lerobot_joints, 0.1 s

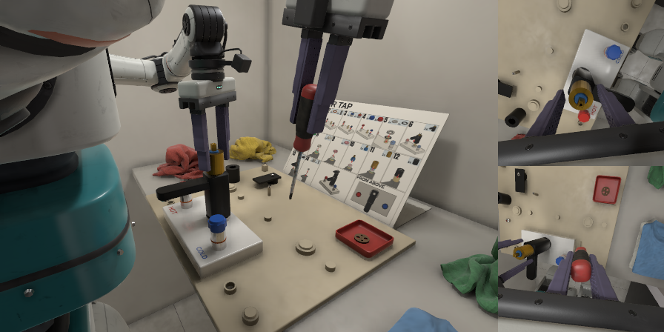R joints 115 42 -90 109 -62 88 -111, 395 -112 303, 0 21 -98, 0 -98 -21, 29. L joints 80 31 -69 125 91 -108 32, 333 99 190, 1 1 -100, -87 -50 -1, 62. Torso joints 353. Base. Camera 117 -397 382, 49 79 -36, 85 -53 -2
{"right_j1.pos": 114.9, "right_j2.pos": 42.1, "right_j3.pos": -90.5, "right_j4.pos": 108.8, "right_j5.pos": -62.5, "right_j6.pos": 87.8, "right_j7.pos": -111.3, "right_grip.pos": 22, "left_j1.pos": 80.1, "left_j2.pos": 30.6, "left_j3.pos": -69.3, "left_j4.pos": 124.5, "left_j5.pos": 91.2, "left_j6.pos": -108.1, "left_j7.pos": 32.4, "left_grip.pos": 48, "t1.pos": 353.0, "forward.pos": 0.0, "left.pos": 0.0, "turn_left.pos": 0.0}

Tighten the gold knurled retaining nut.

{"right_j1.pos": 114.9, "right_j2.pos": 42.1, "right_j3.pos": -90.4, "right_j4.pos": 108.8, "right_j5.pos": -62.5, "right_j6.pos": 87.8, "right_j7.pos": -111.3, "right_grip.pos": 0, "left_j1.pos": 80.1, "left_j2.pos": 30.6, "left_j3.pos": -69.3, "left_j4.pos": 124.5, "left_j5.pos": 91.2, "left_j6.pos": -108.1, "left_j7.pos": 32.4, "left_grip.pos": 45, "t1.pos": 353.0, "forward.pos": -0.2, "left.pos": 0.0, "turn_left.pos": 0.0}
